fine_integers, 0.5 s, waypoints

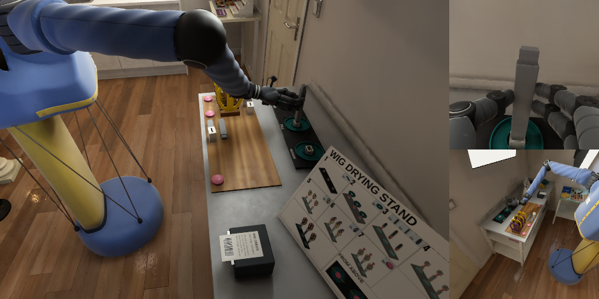R 976 -392 961, 92 -31 -25, -31 -95 5, 24, tips 0 -25 176, 15 23 175, -15 21 179. Base. Camera 335 -1175 1556, 26 69 -68, 93 -37 -2
97633,-39223,96063,22972,-3214,17582,2407,0,-2487,17588,1517,2274,17547,-1517,2066,17852,0,0,0

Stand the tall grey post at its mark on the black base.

97740,-39116,94812,22979,-3151,17496,931,0,-459,16776,1517,1307,17186,-1517,-405,16855,-7,-2,-2
